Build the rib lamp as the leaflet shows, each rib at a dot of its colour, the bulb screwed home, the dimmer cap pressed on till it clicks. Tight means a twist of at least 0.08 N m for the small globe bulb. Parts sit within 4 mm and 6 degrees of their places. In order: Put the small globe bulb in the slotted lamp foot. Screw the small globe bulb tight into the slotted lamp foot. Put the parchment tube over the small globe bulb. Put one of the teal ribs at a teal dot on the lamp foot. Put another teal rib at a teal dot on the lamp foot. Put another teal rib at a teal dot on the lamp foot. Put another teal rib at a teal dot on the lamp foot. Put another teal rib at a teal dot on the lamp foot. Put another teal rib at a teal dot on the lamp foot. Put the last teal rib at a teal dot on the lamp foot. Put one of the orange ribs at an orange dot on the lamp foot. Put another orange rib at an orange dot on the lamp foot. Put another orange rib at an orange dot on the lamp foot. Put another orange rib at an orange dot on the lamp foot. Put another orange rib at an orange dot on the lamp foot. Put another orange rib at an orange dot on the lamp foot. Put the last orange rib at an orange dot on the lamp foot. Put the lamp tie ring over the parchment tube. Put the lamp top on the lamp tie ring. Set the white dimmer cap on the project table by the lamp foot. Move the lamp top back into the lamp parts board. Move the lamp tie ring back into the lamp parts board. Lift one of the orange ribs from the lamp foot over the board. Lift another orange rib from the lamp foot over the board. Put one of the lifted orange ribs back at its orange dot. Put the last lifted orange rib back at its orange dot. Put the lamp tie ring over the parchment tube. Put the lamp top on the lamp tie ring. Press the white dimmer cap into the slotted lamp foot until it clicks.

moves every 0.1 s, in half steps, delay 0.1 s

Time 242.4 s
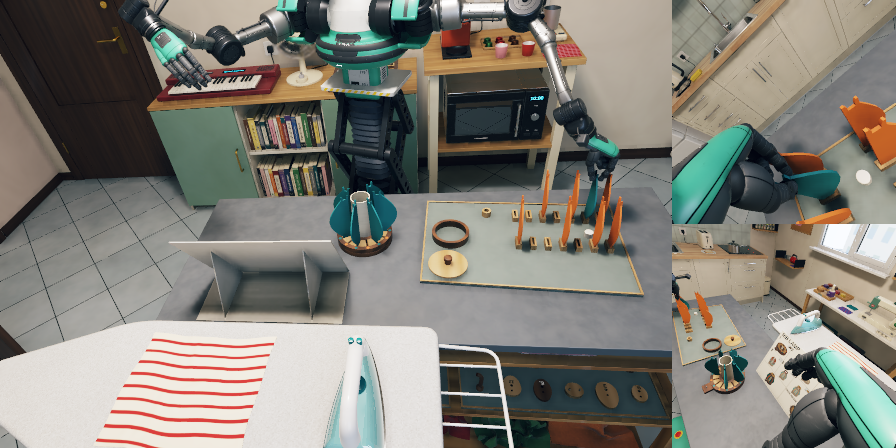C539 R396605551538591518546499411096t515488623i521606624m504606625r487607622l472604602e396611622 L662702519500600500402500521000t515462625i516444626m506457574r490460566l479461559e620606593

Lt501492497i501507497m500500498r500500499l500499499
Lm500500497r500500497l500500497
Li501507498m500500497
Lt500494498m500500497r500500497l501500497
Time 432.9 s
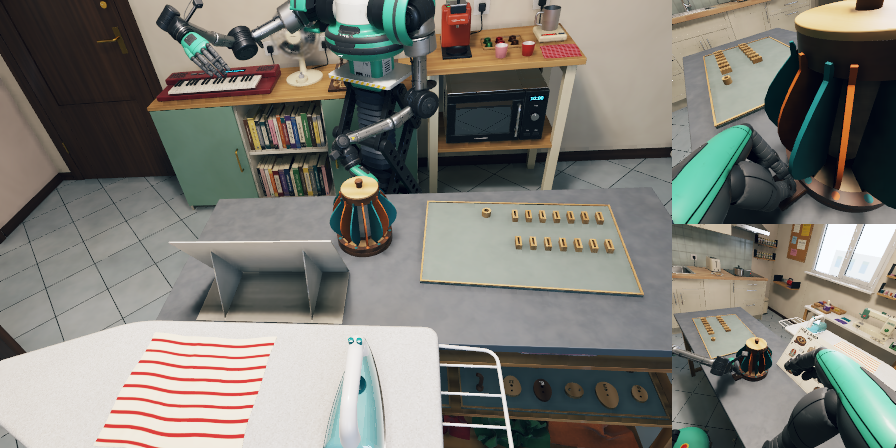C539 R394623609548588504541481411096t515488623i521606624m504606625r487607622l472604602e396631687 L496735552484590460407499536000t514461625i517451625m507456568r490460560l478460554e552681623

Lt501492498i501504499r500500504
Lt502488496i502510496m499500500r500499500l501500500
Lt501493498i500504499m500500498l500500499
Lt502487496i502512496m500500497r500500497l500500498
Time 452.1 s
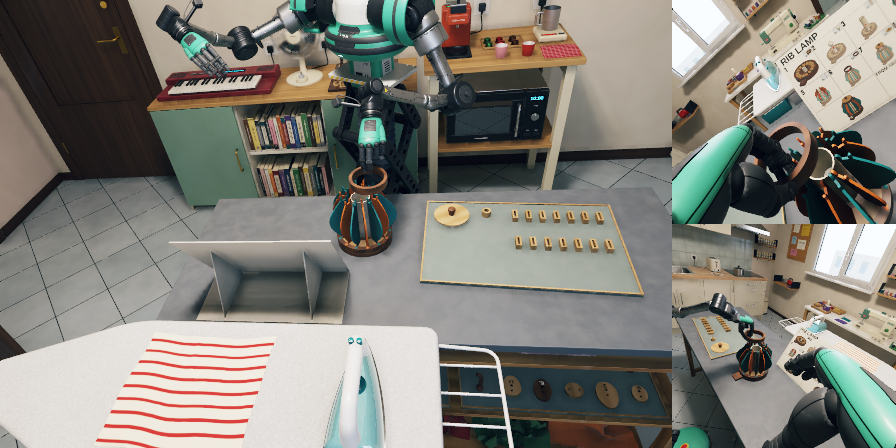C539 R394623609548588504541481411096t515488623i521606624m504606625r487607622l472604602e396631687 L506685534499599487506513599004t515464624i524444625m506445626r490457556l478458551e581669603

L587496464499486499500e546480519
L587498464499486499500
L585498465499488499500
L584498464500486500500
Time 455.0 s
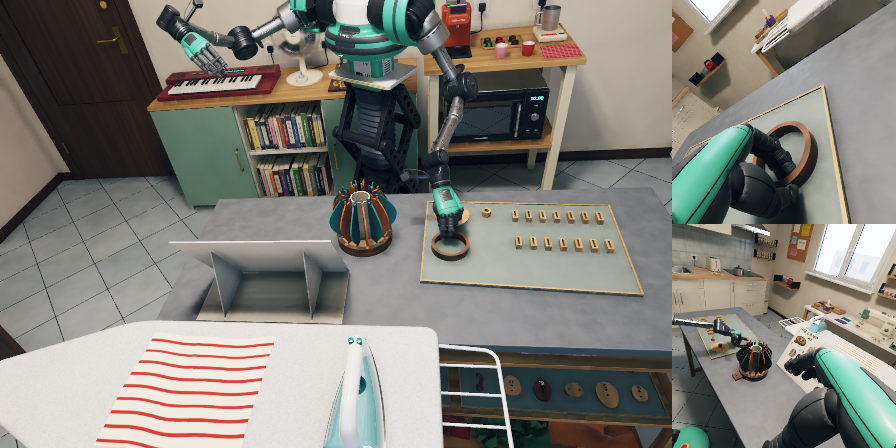C539 R394623609548588504541481411096t515488623i521606624m504606625r487607622l472604602e396631687 L555738515503599487482513597016t515470625i524439625m506439626r490457556l478459551e584672620

Lt500501500r500501504l501503505
Lr500501507l501502506
L500500500r500501505l501501504
Ll500499503
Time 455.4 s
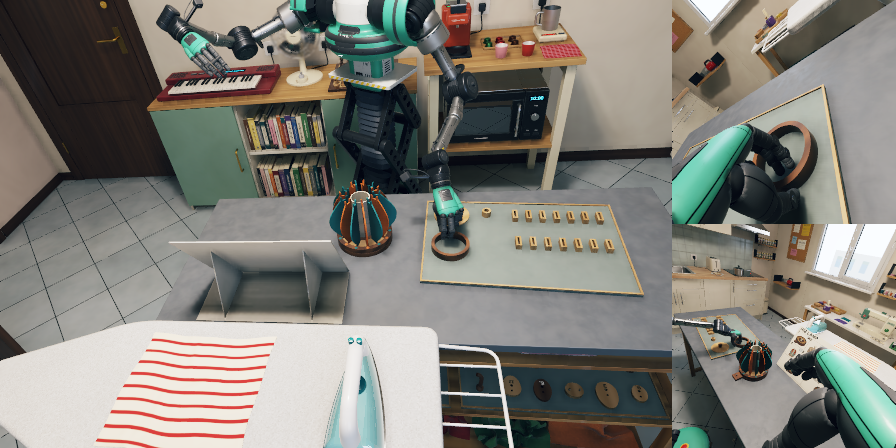C539 R394623609548588504541481411096t515488623i521606624m504606625r487607622l472604602e396631687 L555738515503599487482513597022t515472625i524435625m506435626r490459563l479461557e584672620

Ll500500502
Lr500500501
L500494500
L501470501
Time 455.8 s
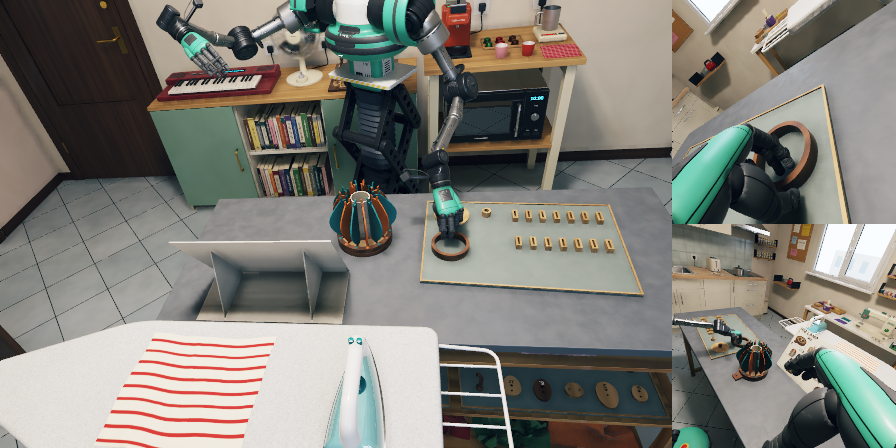C539 R394623609548588504541481411096t515488623i521606624m504606625r487607622l472604602e396631687 L555738515503599487482513597022t515472625i524435625m506435626r490460566l478461559e584672620

L501440501
L501414501
L500400500501500501500e531478494
L501390499e532476489
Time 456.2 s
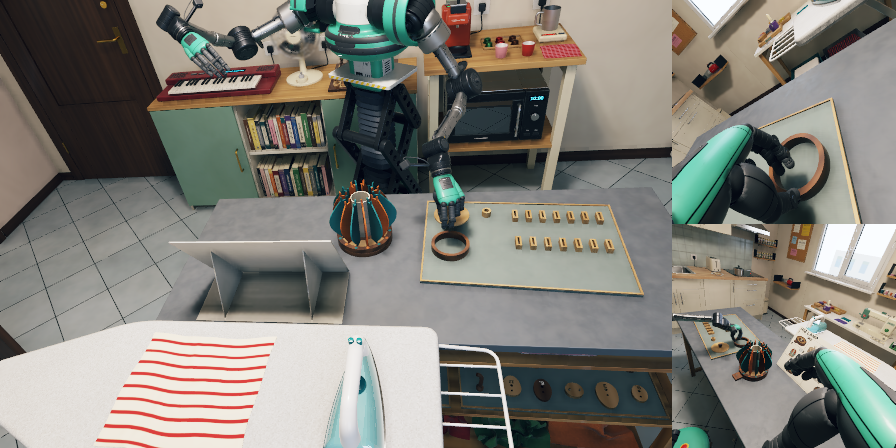C539 R394623609548588504541481411096t515488623i521606624m504606625r487607622l472604602e396631687 L555722515502599487481513597022t515472625i524435625m506435626r490460566l478461559e589669620

L500386500e528478485
L489388506501498501500e519484483
L475394512503498506500
L445416523506496511500
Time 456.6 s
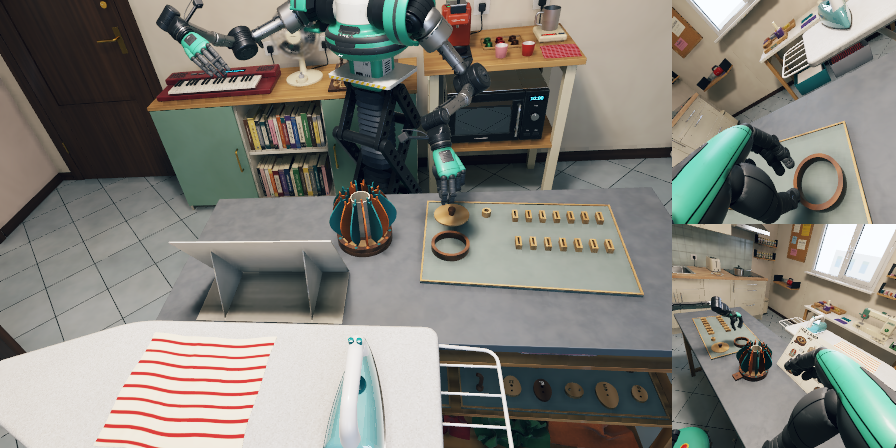C539 R394623609548588504541481411096t515488623i521606624m504606625r487607622l472604602e396631687 L554702515501599487481513597022t515472625i524435625m506435626r490460566l478461559e593666618

L420444535507494515500
L403476541509492520500
L398498544508492521500e456526491
L396510545508492521500e453528497
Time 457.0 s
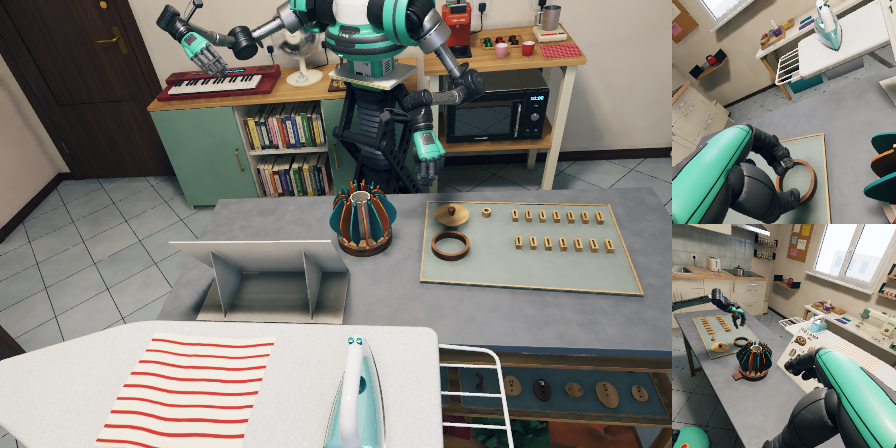C539 R394623609548588504541481411096t515488623i521606624m504606625r487607622l472604602e396631687 L534692523488599492474505597022t515472625i524435625m506435626r490460566l478461559e586670614

L399510545508492521500e449528501
L412508538506492520500e452526504
L430506530505494515500
L459504517
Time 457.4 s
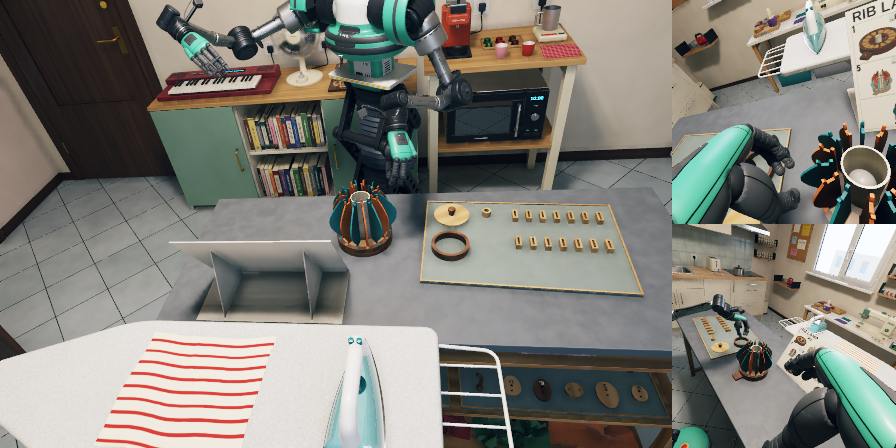C539 R394623609548588504541481411096t515488623i521606624m504606625r487607622l472604602e396631687 L515694531476597495469497595022t515472625i524435625m506435626r490460566l478461559e577675615

L485502507502500504500
L500500500
hold
hold
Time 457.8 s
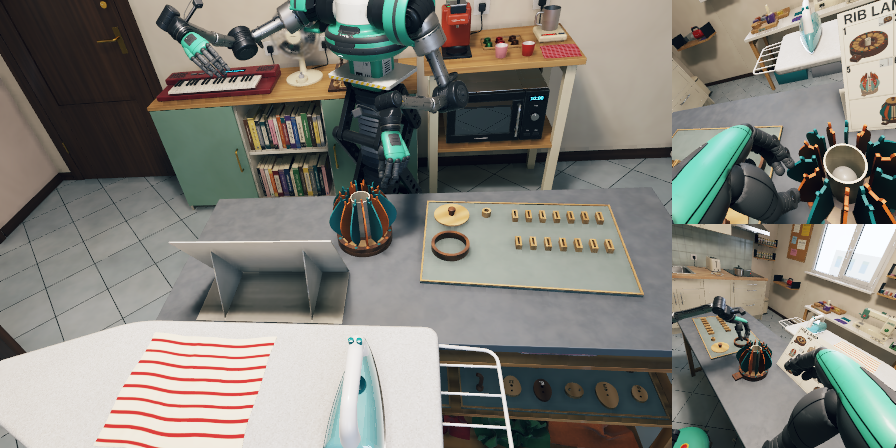C539 R394623609548588504541481411096t515488623i521606624m504606625r487607622l472604602e396631687 L513695532474597495469496595022t515472625i524435625m506435626r490460566l478461559e575675615

hold
Lt500501500i499498501m500500499
Lt500509501i499488502m499507494
Lt500524502i497474502m499519477
Lt500534500i494467499m499521461
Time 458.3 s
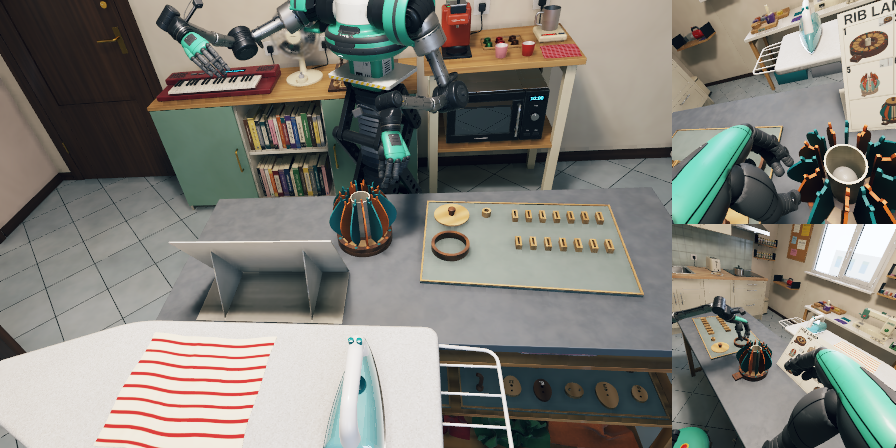C539 R394623609548588504541481411096t515488623i521606624m504606625r487607622l472604602e396631687 L513695532474597495469496595033t515481626i523422628m505444617r490460566l478461559e576675615

Lt500531497i493472496m501512463
Li494485496m501504475
hold
Lm501501494
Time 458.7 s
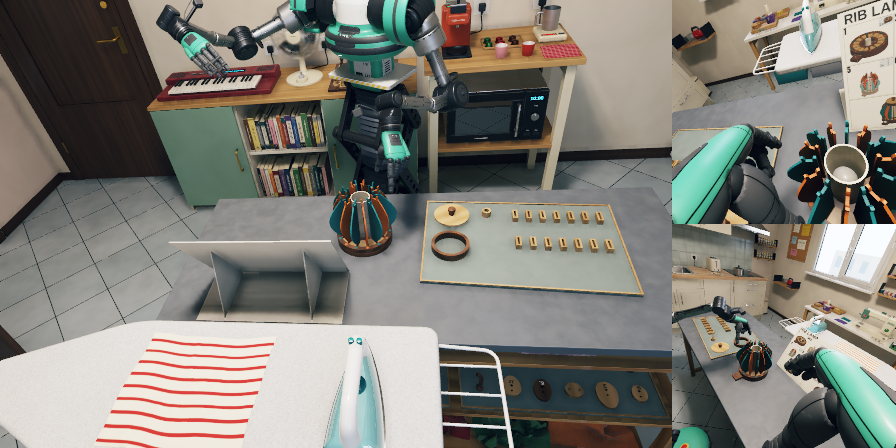C539 R394623609548588504541481411096t515488623i521606624m504606625r487607622l472604602e396631687 L513695532474597495469496595070t515511623i515395624m506457578r490460566l478461559e576675615

Lm500499496
Lt500491501i500505501m500499497
Lt500485501i500511501
Lt500485501i500512501
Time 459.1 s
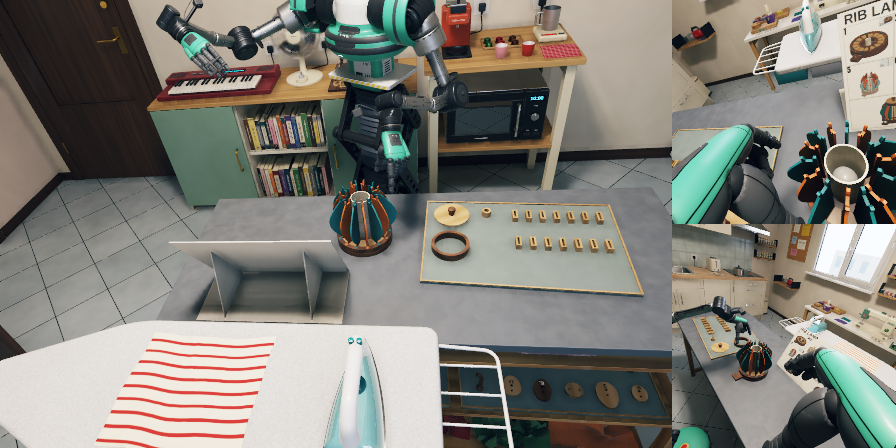C539 R394623609548588504541481411096t515488623i521606624m504606625r487607622l472604602e396631687 L513695532474597495469496595060t515504624i515401625m506456574r490460566l478461559e576675615

Lt500488500i500513500
Lt500488500i500513500
Lt500486500i500513500
Lt500487500i500513500
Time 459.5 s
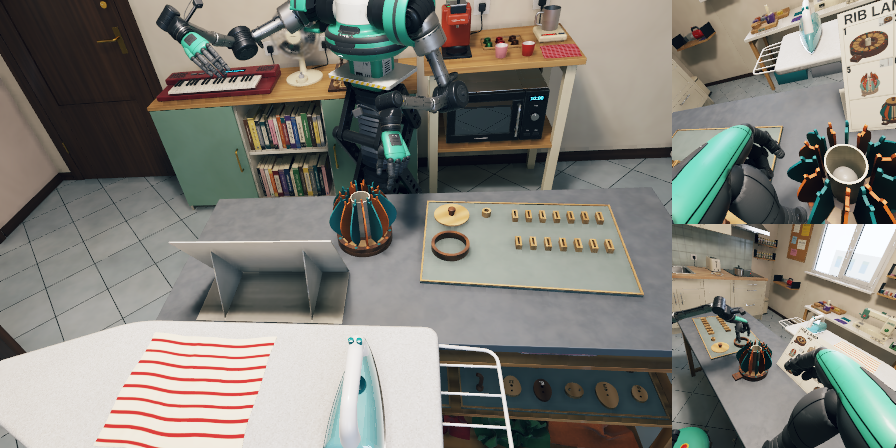C539 R394623609548588504541481411096t515488623i521606624m504606625r487607622l472604602e396631687 L513695532474597495469496595036t515488624i515417625m506456574r490460566l478461559e576675615

Lt500490500i500512500
Lt500492500i500512500
Lt500492500i500512500
Lt500491500i500512500
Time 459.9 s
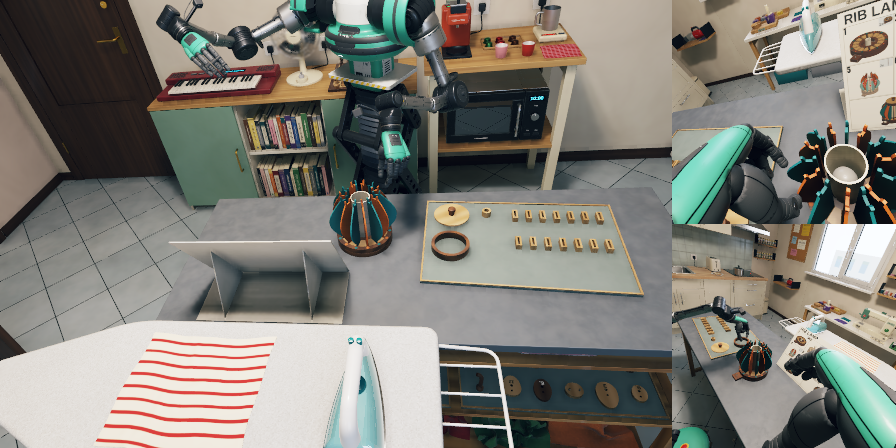C539 R394623609548588504541481411096t515488623i521606624m504606625r487607622l472604602e396631687 L513695532474597495469496595019t515477625i515430625m506456574r490460566l478461559e576675615

Lt500490500i500505500
Lt500496500i500504500
Lt500496500
Lt501498499i501504499
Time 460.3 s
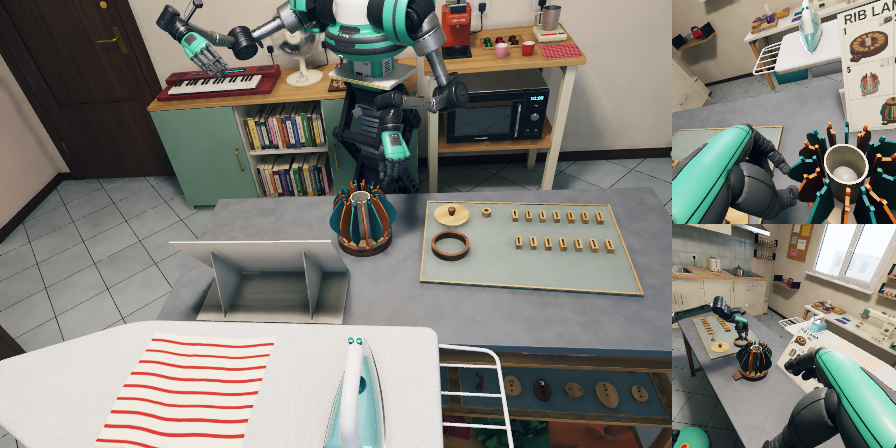C539 R394623609548588504541481411096t515488623i521606624m504606625r487607622l472604602e396631687 L513695532474597495469496595005t515468625i515439626m506456574r490460566l478461559e576675615

Lt501491497i502510497m500500498r500500498l501499498
L497508500497500500500t500499500i500501500m500500501r499500500l501500500
L491524497493498496500i499497501m500500501r500500501
L487534496491498495500m500500501r500500501l500500501
L484532496
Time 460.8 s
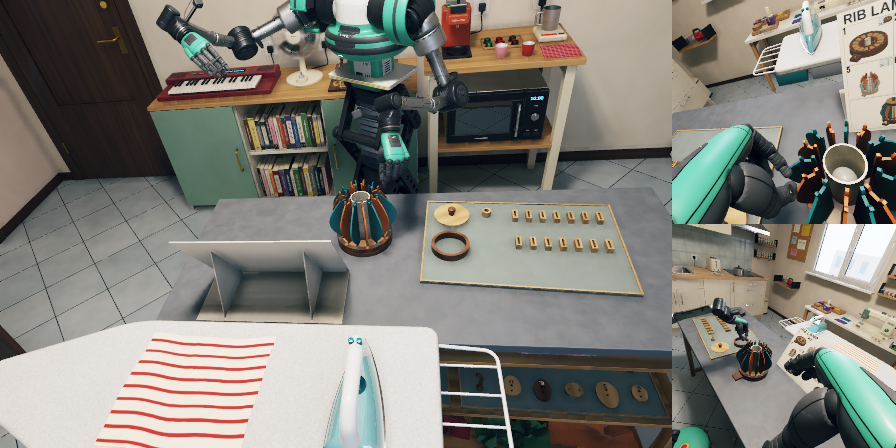C539 R394623609548588504541481411096t515488623i521606624m504606625r487607622l472604602e396631687 L512698531476597492468500595002t515466624i516441625m506456575r490460566l479461559e575676616

L484526496496500499500
L486522495
L490516496
L496508499
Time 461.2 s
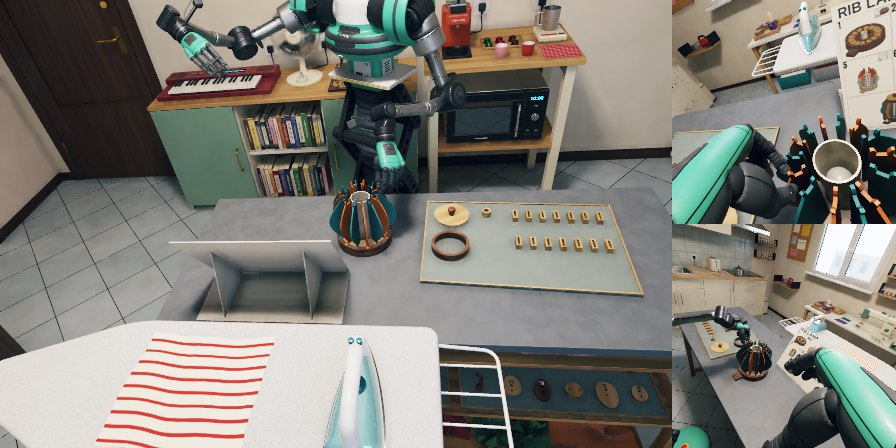C539 R394623609548588504541481411096t515488623i521606624m504606625r487607622l472604602e396631687 L509703530477597490468502595003t515466624i516440625m506456575r490460566l479461559e573676616

hold
hold
Lt500497500i500502500
Lt500494500i500504500
